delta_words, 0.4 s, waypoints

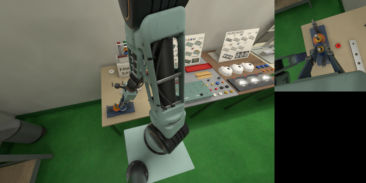R -110 604 298, -41 91 -11, -24 1 97, 27. Base. Camera 704, 0 83 56, 100 0 0

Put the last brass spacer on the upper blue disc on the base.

R down 1 tipaway 0 open 40
